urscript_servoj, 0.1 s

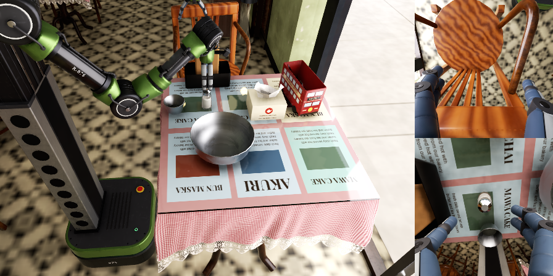R joints -19 26 100 39 -106 128, 553 14 140, 0 0 -100, -1 -100 0, 89, tips 0 -54 145, 12 52 146, -12 52 147. L joints 42 68 12 -27 -110 -44, 529 684 84, 0 0 -100, -100 0 0, 126, tips 0 75 145, 12 -74 147, -12 -74 147. Torso joints 771. Camera 485 -945 813, 5 69 -72, 100 -7 0
servoj([-0.3311, 0.4537, 1.7534, 0.6878, -1.8563, 2.2277]) # right
rq_move(74) # right
set_thumb([0.000, -0.054, 0.145]) # right
set_index([0.012, 0.052, 0.146]) # right
set_middle([-0.012, 0.052, 0.147]) # right
servoj([0.7284, 1.1848, 0.2120, -0.4717, -1.9172, -0.7703]) # left
rq_move(0) # left
set_thumb([0.000, 0.075, 0.145]) # left
set_index([0.012, -0.074, 0.147]) # left
set_middle([-0.012, -0.074, 0.147]) # left
set_torso([0.771])

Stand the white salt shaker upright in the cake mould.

servoj([-0.3302, 0.4502, 1.7524, 0.6868, -1.8516, 2.2233]) # right
set_thumb([0.000, -0.055, 0.145]) # right
set_index([0.012, 0.053, 0.146]) # right
set_middle([-0.012, 0.053, 0.147]) # right
